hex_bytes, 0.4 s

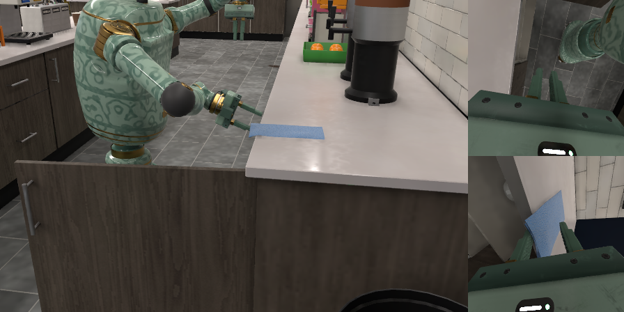R 74 475 1464, 92 37 -15, 36 -93 -6, 50. L 20 259 1860, -4 96 -29, -99 1 15, 14. Camera 1366, 0 38 93, 100 -1 0

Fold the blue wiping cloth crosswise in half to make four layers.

80D7CA7F2800800800C2D800800800800800800DEA
